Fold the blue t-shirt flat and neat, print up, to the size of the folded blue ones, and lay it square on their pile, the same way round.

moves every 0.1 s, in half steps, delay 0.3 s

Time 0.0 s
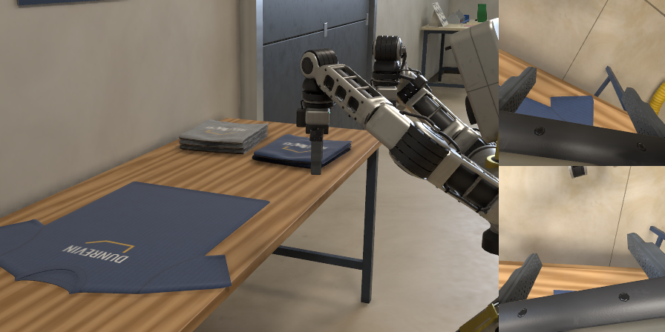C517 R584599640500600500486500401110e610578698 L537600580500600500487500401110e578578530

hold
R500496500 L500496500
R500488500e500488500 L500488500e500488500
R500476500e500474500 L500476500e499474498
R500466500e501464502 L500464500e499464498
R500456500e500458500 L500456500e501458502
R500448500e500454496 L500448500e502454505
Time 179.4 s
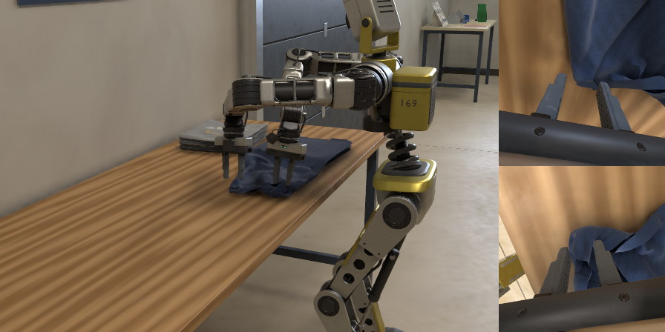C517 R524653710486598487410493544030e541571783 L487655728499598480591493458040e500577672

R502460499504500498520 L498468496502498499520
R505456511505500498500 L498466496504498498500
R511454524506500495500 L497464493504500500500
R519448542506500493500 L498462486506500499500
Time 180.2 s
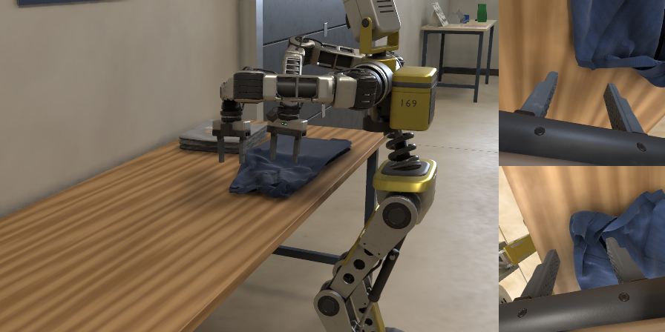C517 R526636713490599493410494543060e543561787 L486642727500599485591494458060e501571665

R544458598507500490500 L504460441509500500500
R543466597 L505466438509502500500
R540474594503500497500e555482583 L506470436509502500500
R539480592503500497500 L507474438506500499500
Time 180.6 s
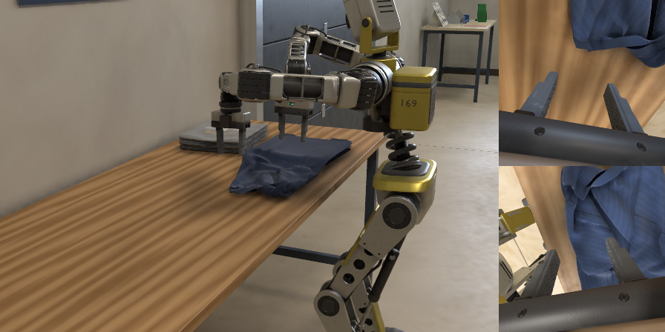C517 R535623733496600498410498543060e549554804 L486631717500600493591498458060e504568652

R540480594 L508478439
R539482596 L510482440
R539482596 L513482441
R539484596 L514482439
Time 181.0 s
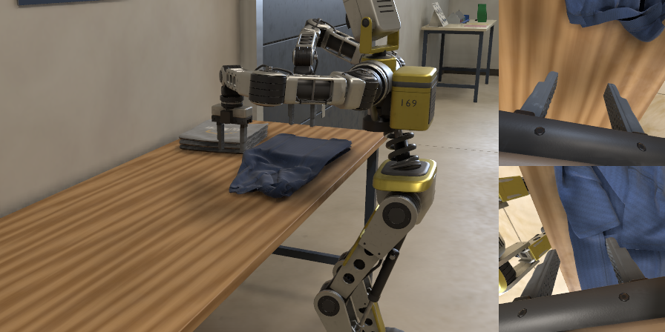C517 R543617754499600500409500542060e560550823 L488624704499600500591501458060e512567636

R540486598e609518567 L514486439
R538488599e616522558 L515488441
R537490597 L517490444
R536492595 L517492446
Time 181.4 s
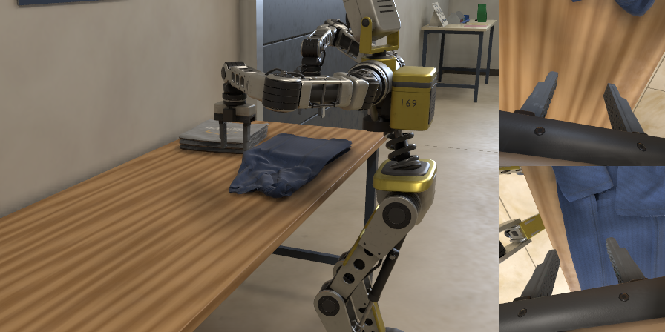C517 R552613774500600500409500542060e580553841 L490620691499600500591501458060e521569625

R536494594 L516494449
R535494592 L514494454
R533496588 L512496459
R532498586 L511498462
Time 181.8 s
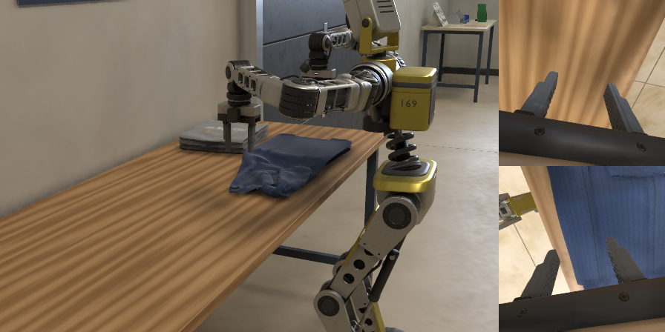C517 R560610795500600500409500543060e605559852 L494618678499600500591501458060e530571617

R529500579 L509500467
R518502549 L505500482
R506502517
hold
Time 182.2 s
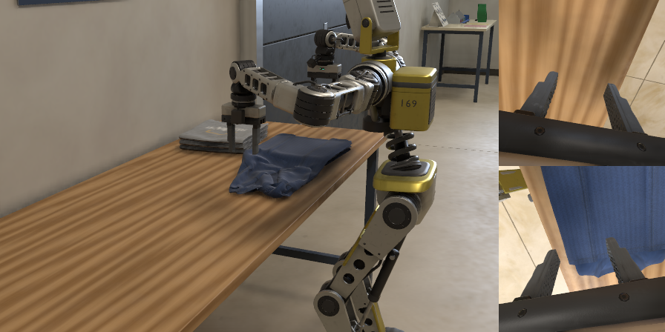C517 R567609814500600500409500542060e626569853 L497617669499600500591501458060e538574611

L500500500
R499502503500500500520
R495508513
R489516525
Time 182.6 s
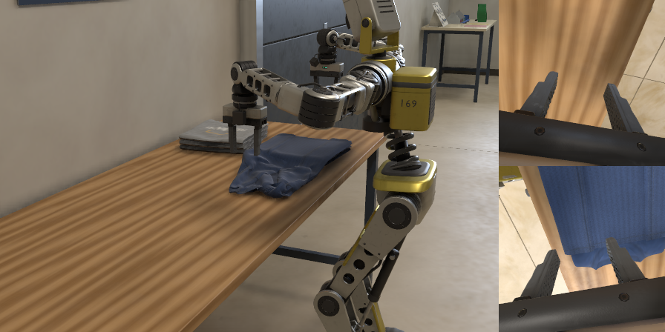C517 R570610820500600500409500543060e632572852 L497617667499600500591500458060e540575610

R485524535
R481530541
R481538546
R480544548
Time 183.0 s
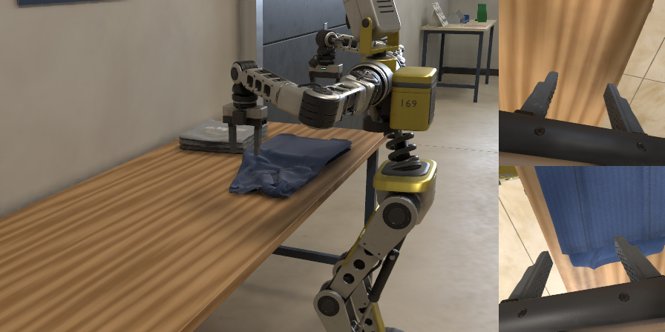C517 R569611822500600500409500542080e632572852 L497617667499600500591500458060e540575610

R480552548
R481556546
R483558540
R484558533
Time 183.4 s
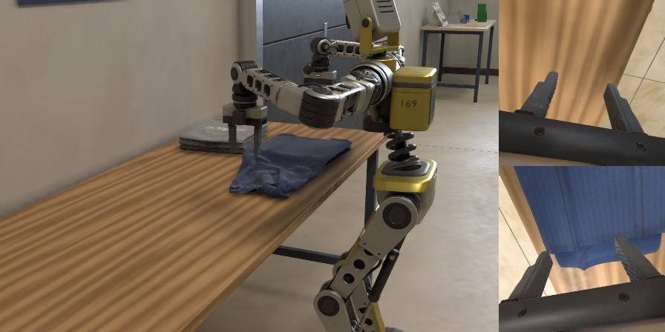C517 R564619833500600500410501543080e633574852 L497617667499600500591500458060e540575610

R488558527
R491556524
R492554517
R494550511e490500502
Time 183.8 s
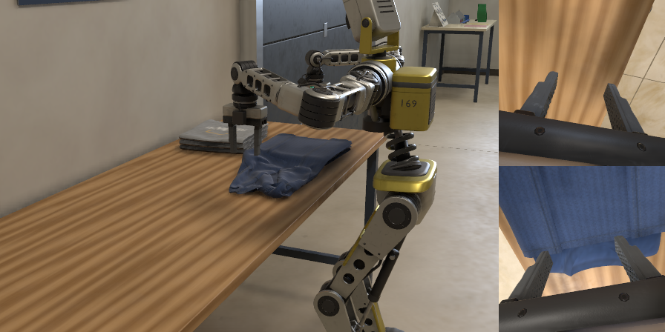C517 R561630841500600500409501543080e632575853 L497617667499600500591500458060e540575610

R495542509e491498504
R496532506e493500503
R499520503e497502503
hold
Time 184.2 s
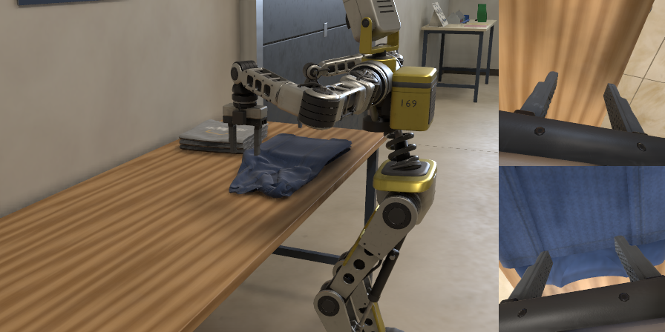C517 R559644846500600500409500542080e629576853 L497617667499600500591500458060e540574610

hold
hold
hold
R500504500
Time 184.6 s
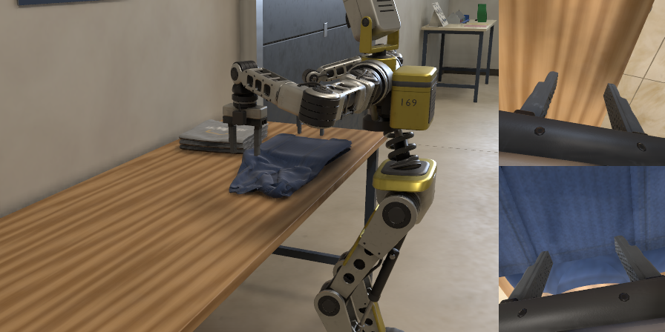C517 R559649846500600500409500542080e628576853 L497617667499600500591500458060e540574610

R500510500
R500516500
R502516499
R502516499
R502514499
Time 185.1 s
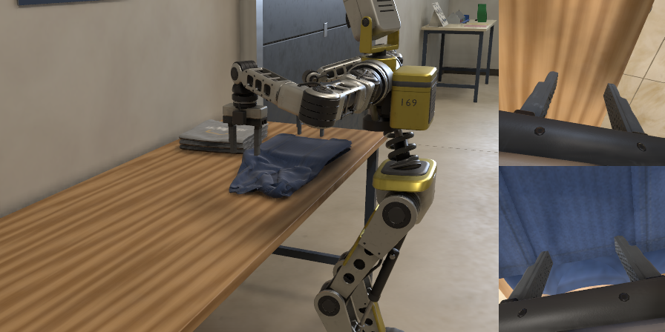C517 R559649846500600500409500542080e628576853 L497617667499600500591500458060e540574610

hold
hold
hold
R498500501
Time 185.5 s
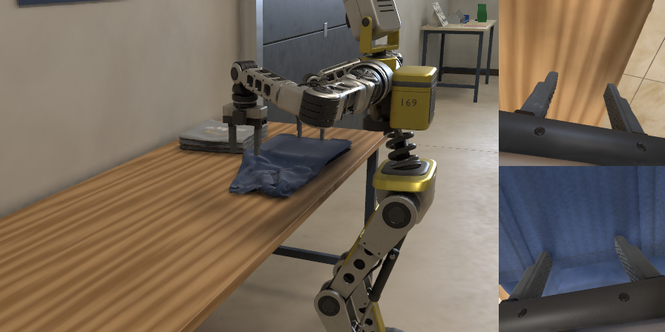C517 R559653846500600500409500543080e627577854 L497617667499600500591500458060e540574610

R498504501
R500506500
R502506499
R500506500
R500506500
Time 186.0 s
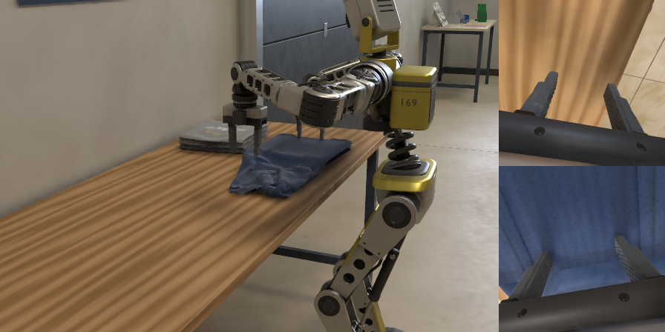C517 R559653846500600500410500543080e627577854 L497617667499600500591500458060e540574610

R500506500
R500506500
hold
hold
hold
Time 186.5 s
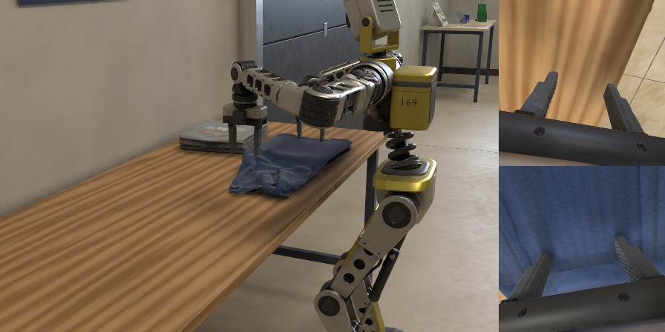C517 R559654846500600500409500543080e627577854 L497617667499600500591500458060e540574610

hold
R501504502
R502504504
R505504506
R507504510
R508504512
R508506514
R509506516
R510506517
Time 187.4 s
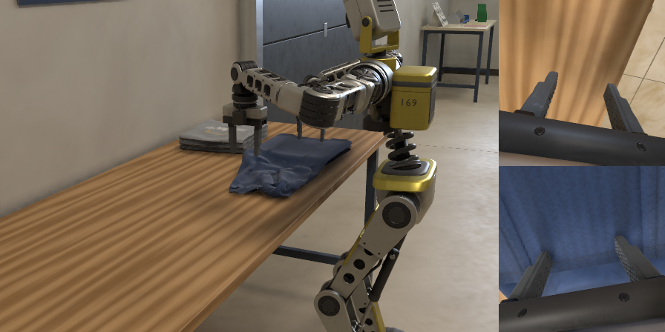C517 R559654847500600500409500542080e628577853 L497617667500600500591500458060e541574610

R511506519
R513506518
R512506517
R512506517
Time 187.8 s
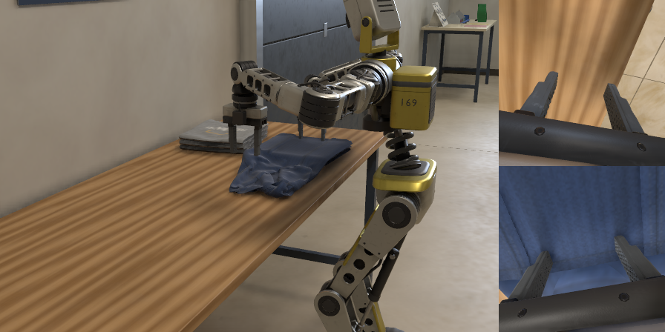C517 R560654849500600500409500542080e629577853 L497617667499600500591500458060e541574610

R512508517
R511508515
R508506514
R508506512
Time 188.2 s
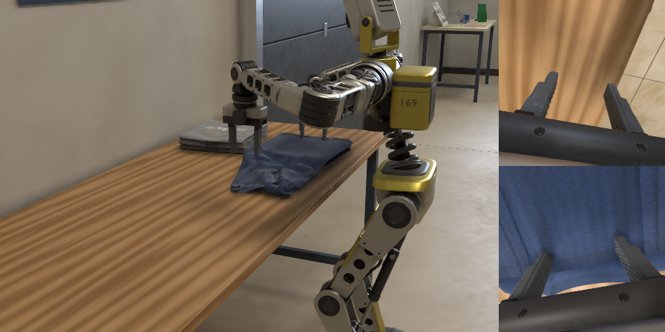C517 R562654852500600500409500542080e631577853 L497617667499600500591500458060e540574610

R507508510
hold
hold
hold
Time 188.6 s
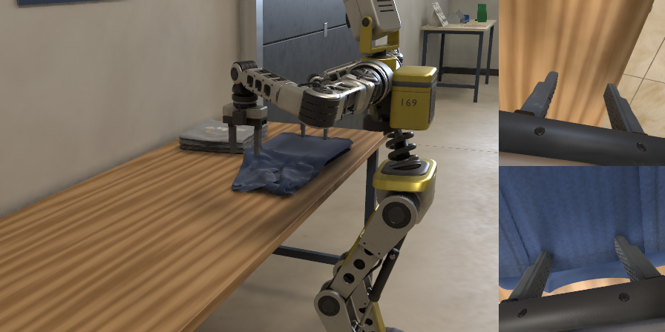C517 R563654854500600500409500542080e632577853 L497617667499600500591500458060e540574610

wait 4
R502500504
R504496505
R503492503
R500488500
R497484499
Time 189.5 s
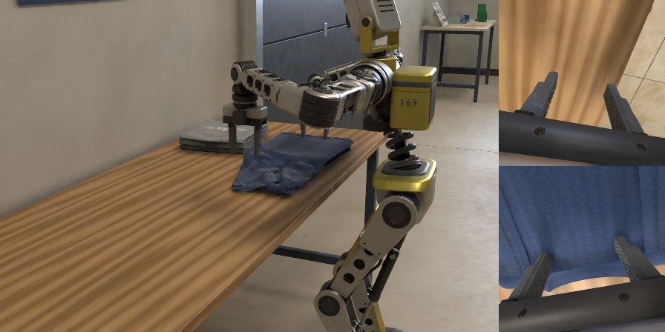C517 R563654854500600500409500542080e632577853 L497617667499600500591500458060e540574610

R496484500502500499470
R488486497
R478486495
R464486492
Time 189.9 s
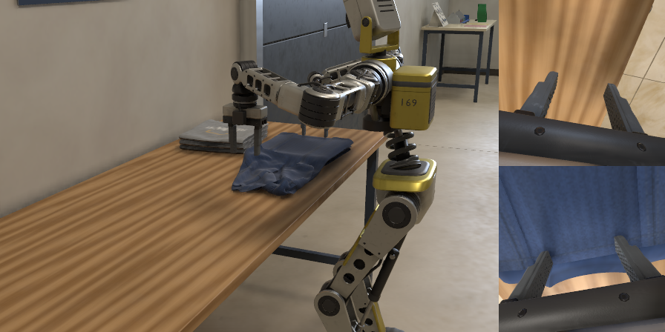C517 R563652855500600500409500543080e633577852 L497617667499600500591500458060e540574610

R449488490
R447494489
R449500488
R450506487
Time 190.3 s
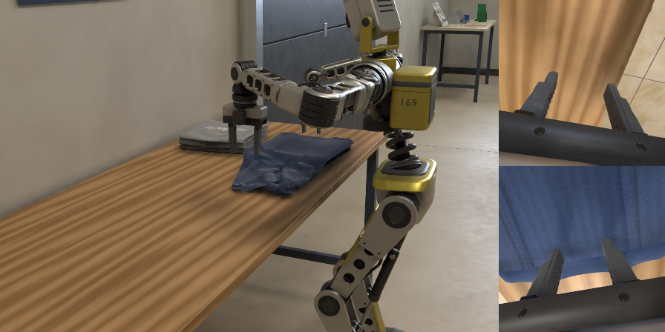C517 R559649854500600501410500543050e629577853 L497617667499600500591500458060e540574610

R453510488
R465512491
R478512495
R488512497
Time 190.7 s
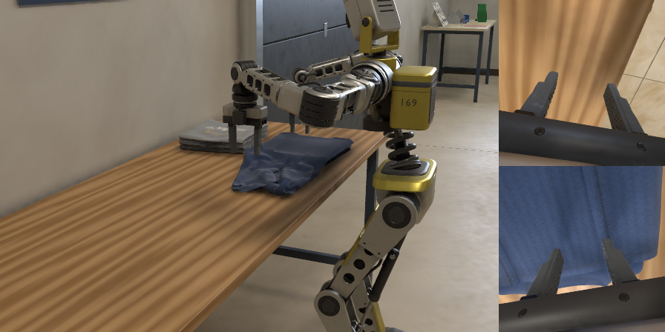C517 R547648851501600501410500543050e617576855 L497617667499600500591500458060e540574610

R495514498
R498514501
R500512500
R500510500
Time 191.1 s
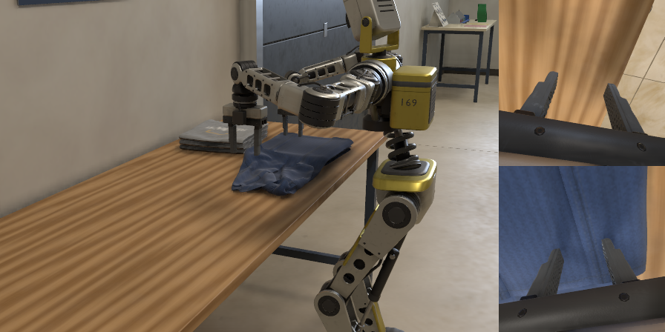C517 R542651850500600501409500542050e611577854 L497617667499600500591500458060e540574610

R499510498
hold
hold
hold
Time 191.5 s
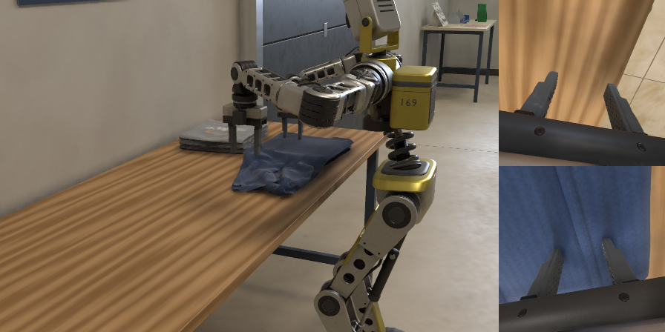C517 R542653850500600501410500543050e610578854 L497617667499600500591500458060e540574610

R502504499500500500494
R504502498499500498490
R505504498
R507504497497498499496
R509504496
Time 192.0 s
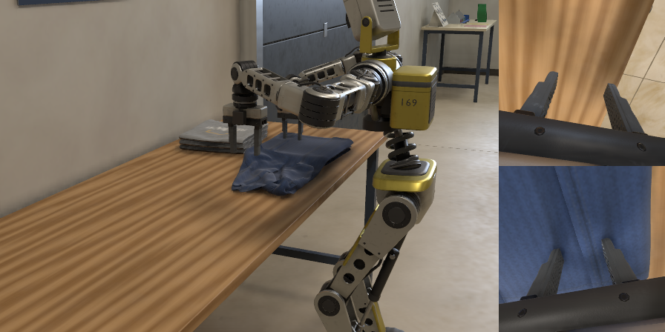C517 R541654850500600501410499543045e610578854 L497617667499600500591500458060e540574610

R509504496499500498496
hold
R507504497499500498496
R509504496
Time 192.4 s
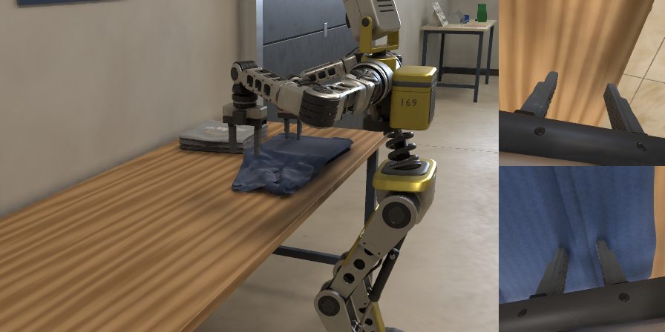C517 R542654849500600501409499542036e611578854 L497617667499600500591500458060e540574610

R510504498499500498495
R508504499
R508504499
hold
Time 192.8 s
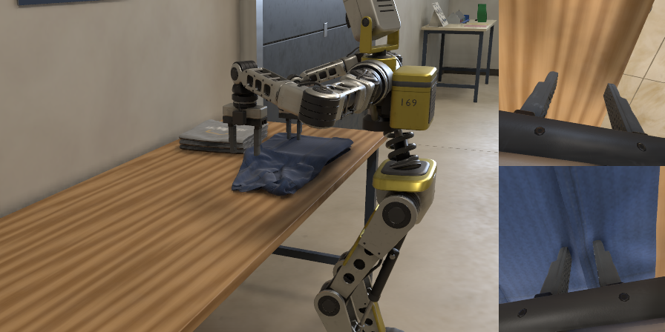C517 R543654849500600501409499542029e612578854 L497617667499600500591500458060e540574610

hold
hold
R504504498499500498505
R504504498499500498507
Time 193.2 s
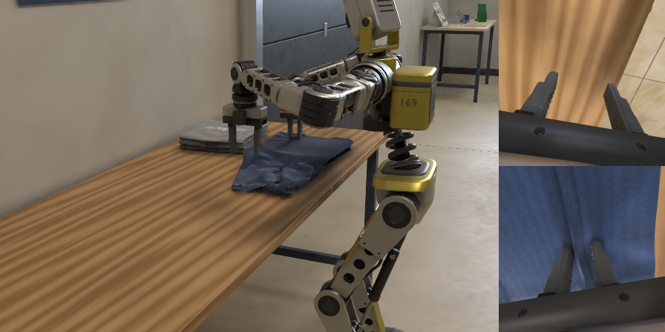C517 R544654849500600501409499542024e613578854 L497617667499600500591500458060e540574610

R503504501
R497504503500500500506
R495504504
R495502502499500498505
R495502502
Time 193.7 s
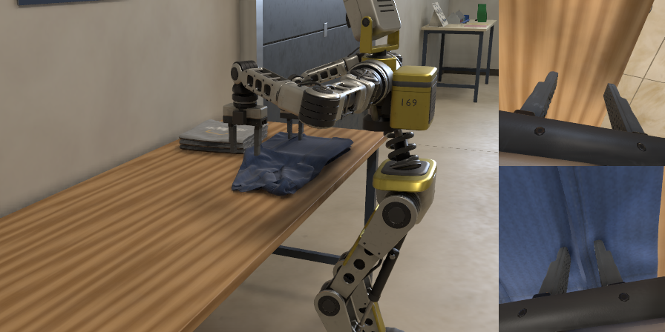C517 R544654848500600501409500542031e613578854 L497617667499600500591500458060e540574610

R493504503500500500506
R494504505
R495502504
R496502502
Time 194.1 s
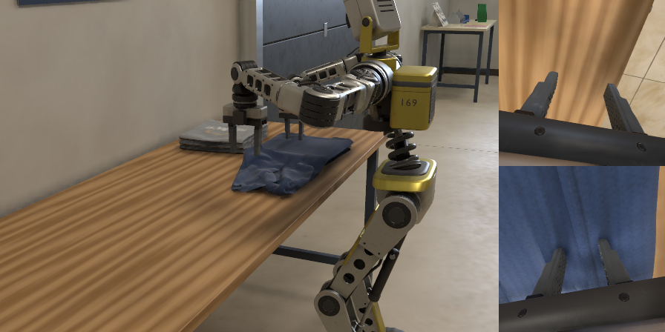C517 R543654849500600500409500542042e612578854 L497617667499600500591500458060e540574610

R498498501
hold
R498496501
hold
